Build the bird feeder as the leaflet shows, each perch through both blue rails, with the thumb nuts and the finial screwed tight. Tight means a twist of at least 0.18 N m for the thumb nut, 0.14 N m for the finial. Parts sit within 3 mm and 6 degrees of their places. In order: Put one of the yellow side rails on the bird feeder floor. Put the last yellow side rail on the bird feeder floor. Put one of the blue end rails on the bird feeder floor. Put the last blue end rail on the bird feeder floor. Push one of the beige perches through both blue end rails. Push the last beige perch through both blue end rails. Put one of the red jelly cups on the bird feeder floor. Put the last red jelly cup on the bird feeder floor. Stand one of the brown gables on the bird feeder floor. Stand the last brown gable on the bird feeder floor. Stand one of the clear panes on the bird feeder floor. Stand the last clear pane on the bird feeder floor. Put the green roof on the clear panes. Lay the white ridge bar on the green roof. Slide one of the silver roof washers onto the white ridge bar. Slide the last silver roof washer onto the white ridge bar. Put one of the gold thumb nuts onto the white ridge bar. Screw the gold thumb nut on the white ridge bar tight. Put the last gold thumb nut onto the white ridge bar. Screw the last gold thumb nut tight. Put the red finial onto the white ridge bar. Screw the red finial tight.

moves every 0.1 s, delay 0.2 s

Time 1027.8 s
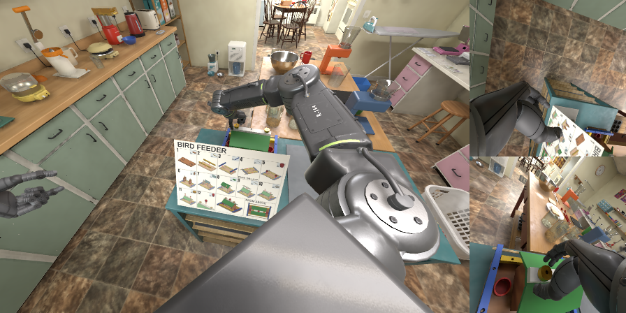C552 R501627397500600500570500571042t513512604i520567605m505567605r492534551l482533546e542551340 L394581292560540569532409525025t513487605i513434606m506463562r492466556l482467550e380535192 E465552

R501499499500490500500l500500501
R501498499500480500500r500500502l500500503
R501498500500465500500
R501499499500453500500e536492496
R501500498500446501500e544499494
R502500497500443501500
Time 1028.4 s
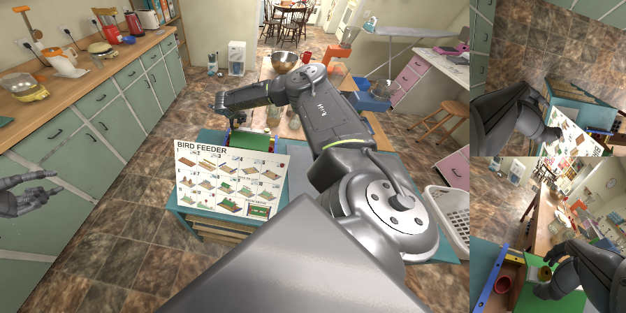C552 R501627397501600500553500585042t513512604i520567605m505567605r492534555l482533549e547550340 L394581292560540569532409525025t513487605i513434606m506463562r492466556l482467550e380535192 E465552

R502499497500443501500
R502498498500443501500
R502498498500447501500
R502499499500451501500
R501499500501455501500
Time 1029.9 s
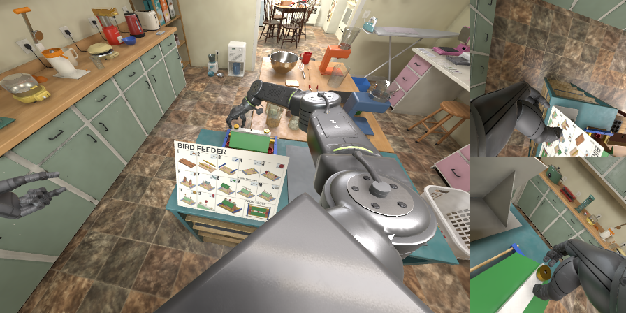C552 R502629397499600500400499492042t513512604i520567605m505567605r492534555l482533550e556565337 L394583292560540569532409525025t513487605i513434606m506463562r492466556l482467550e380536192 E465552

hold
Rt499505500i500496500m500496500
Ri500495500m500495500
Ri500495500m500495500
Rt500504500i500495500m500495500
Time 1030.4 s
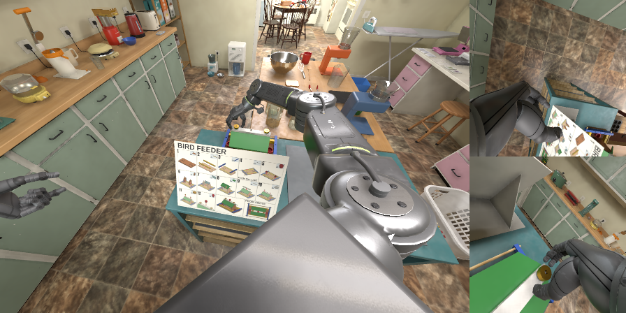C552 R502629397500600500401500489041t513513604i520566605m505566605r492534555l482533550e554565337 L394582292560540569532409525025t513487605i513434606m506463562r492466556l482467550e380536192 E465552

Rt500504500i500495500m500495500
Ri500495500m500495500
Rt500504500i500495500m500495500
Rt500504500i500495500m500495500
Rt500504500i500495500m500495500
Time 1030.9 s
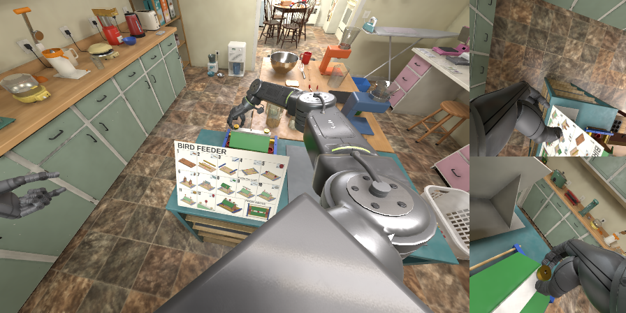C552 R502629397500600500401500489026t512519604i520558605m505558605r492534555l482533550e554565337 L394582292560540569532409525025t513487605i513434606m506463562r492466556l482467550e380536192 E465552

Rt500499500i500497500m500500499
Rt500505499i499498499m500498499
Rt501511497i499496498m500495498r500500498l501500498
Rt501514496i499495498m500494498
Rt501510498i499496499m500495499r500500497
R500499498500502500500m500495498l500500498
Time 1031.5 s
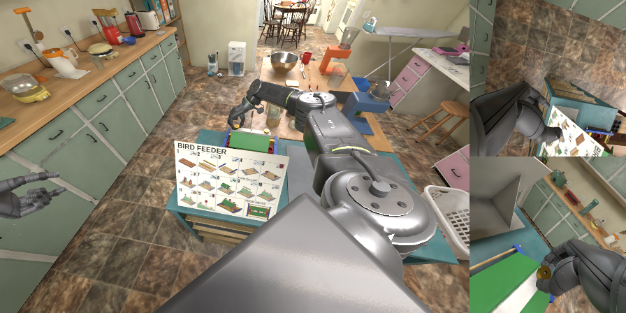C552 R502629397500600500401500489019t513522604i520554605m505554605r492534554l482533549e554565337 L394582292560540569532409525025t513487605i513434606m506463562r492466556l482467550e380536192 E465552

R500499498500509500500r500500498
R500499499500518500500r500500498l500500498
R500499499500528500500
R500500499500534500500r499500498l500501498
R501500499501538500500e525483495
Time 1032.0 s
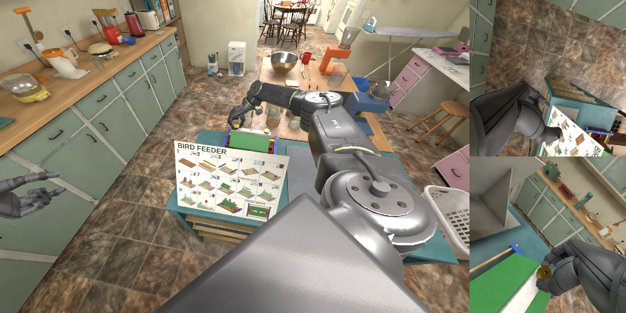C552 R502629397500600500400500503019t513522604i520553605m505554605r492534551l482533546e558565337 L394582292560540569532409525025t513487605i513434606m506463562r492466556l482467550e380536192 E465552

R501499499501540500500t501512497i499495499r500500498l500501498
R501499499500540500500t501513496i499494498m500494498r500501498
R500500498500540501500t501514496l500501498
R499500498500540501500m500493497
R499500498500540501500r500501499
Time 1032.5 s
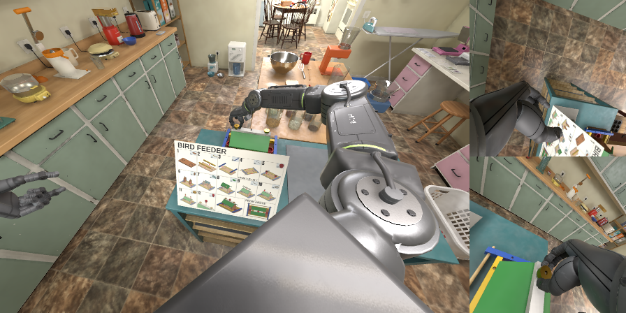C552 R502629397501600500418501558018t512523604i520553605m505554605r492534548l482534544e568557335 L394582292560540569532409525025t513487605i513434606m506463562r492466556l482467550e380536192 E465552

R499500499500540501500e490495504
R500499500501540500500
R500499500501541500500
R500500500501541500500
R500499500501541500500e474503508
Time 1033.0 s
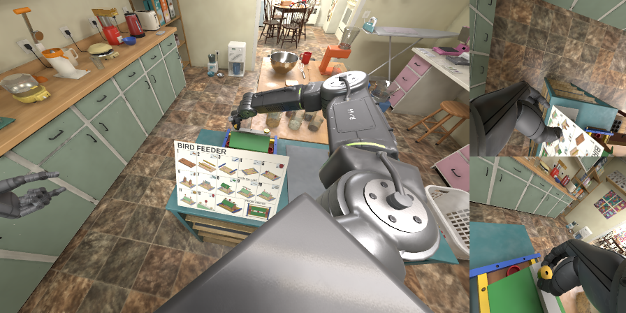C552 R501629397500600499466501594018t511523604i520553605m506555605r492535547l482535543e567552335 L394582292560540569532409525025t513487605i513434606m506463562r492466556l482467550e380536192 E465552

R500499500500541499500t504513497r500501499
R500499500500541499500
R500499499500541499500
R500499499500541500500e463503506
R500499499499538500500e460497505
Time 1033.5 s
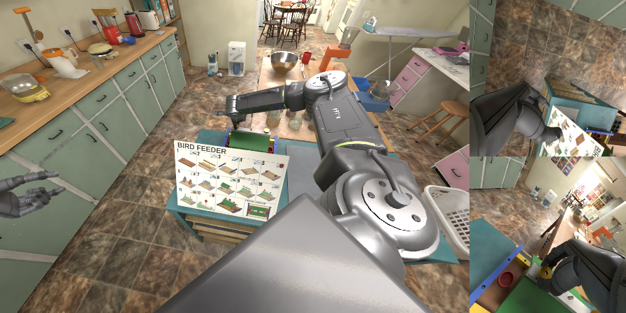C552 R501628397500600500527500596018t512523604i520553605m506554605r492536547l482535543e557553338 L394582292560540569532409525025t513487605i513434606m506463562r492466556l482467550e380536192 E465552

R500499499499532499500e463495503
R500499499500523499500e470496502
R500499498500513499500
hold
R501499498499502500500
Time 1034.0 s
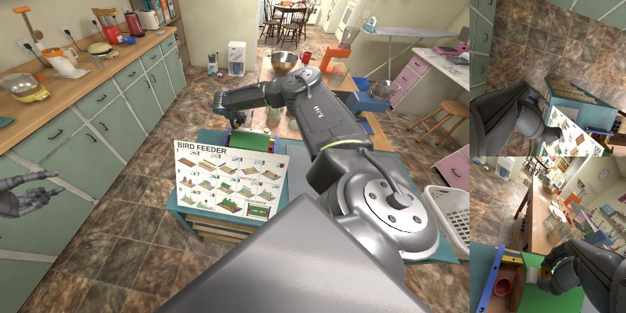C552 R501628397500600501568500573018t512523604i520553605m506555605r492536547l482535543e543552340 L394582292560540569532409525025t513487605i513434606m506463562r492466556l482467550e380536192 E465552

Rt504511497i500496499m499493498
Rt503509498i500497500m499495499
Rt502505499i500498500m499497499
R500499499t499501500i499499500m500499500
Rt499499500i499500499m501500499
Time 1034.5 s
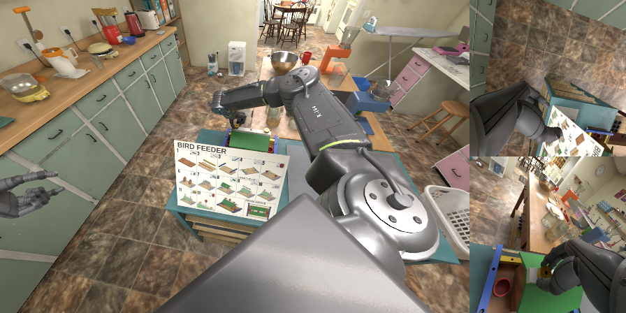C552 R501628397500600500570500571018t513523604i520554605m505555605r492536547l482535543e542552340 L394582292560540569532409525025t513487605i513434606m506463562r492466556l482467550e380536192 E465552

Rt499499500i499501500m501501500
Rt500498500i500502500m501502500
Rt500497500i500503500m500503500
Rt500493500i500508500m500508500r500499502l500499502
Rt500491500i500510500m500509500r500499503l500499503
Rr500498506l500498505
Rm499503500l500500503
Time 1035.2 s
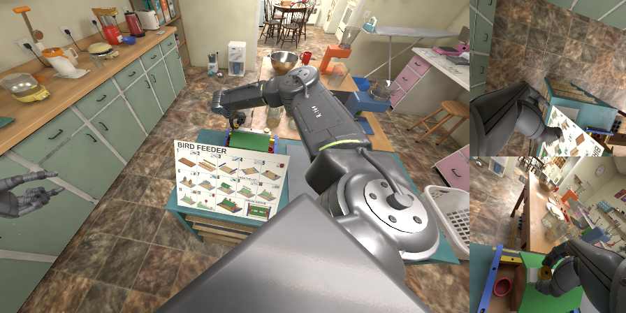C552 R501628397500600500570500571031t512517605i519560605m506561605r492536548l482535543e542552340 L394582292560540569532409525025t513487605i513434606m506463562r492466556l482467550e380536192 E465552

Ri500502500m499501500l500500503
Rr500500503l501499503
R501499499500496500500r500500503
R501499499500487500500
R501499499500475500500
R501500499500461500500e529492498
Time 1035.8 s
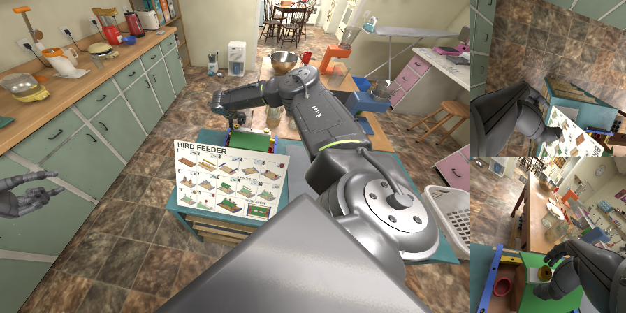C552 R501628397500600500570500572042t512512605i520566605m505566606r492534554l482533549e542552340 L394582292560540569532409525025t513487605i513434606m506463562r492466556l482467550e380536192 E465552

R501500498500451501500
R501499498500445501500e544499493
R502500498500443501500
R502499499500443501500
R501498499500444501500
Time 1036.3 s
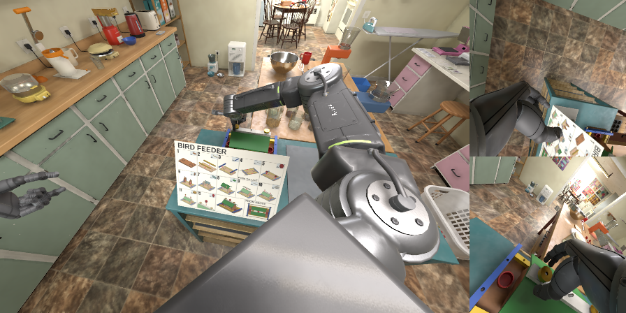C552 R501629397501600499519500598042t512512605i519566605m505566606r492534555l482532550e555550339 L394582292560540569532409525025t513487605i513434606m506463562r492466556l482467550e380536192 E465552

R501498499500448501500
R501498499500452501500
R501498500501456501500
R501498500501457502500e503525498
R501498500501455502500
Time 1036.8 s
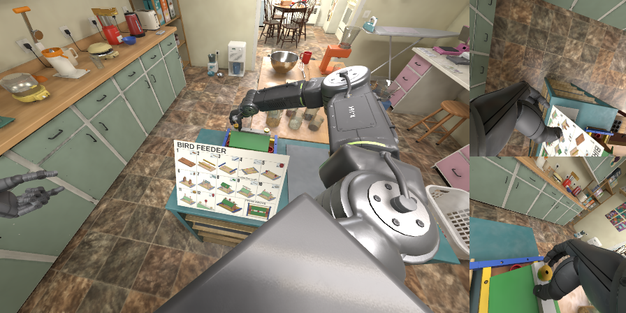C552 R501628397502600499440502580042t512512605i519566605m505566606r492534555l482532550e567550336 L394581292560540569532409525025t513487605i513434606m506463562r492466556l482467550e380536192 E465552

R502499499500451502500
R500499499500449502500
R499499498500454502500
R499499498500464501500
R500499497500479501500
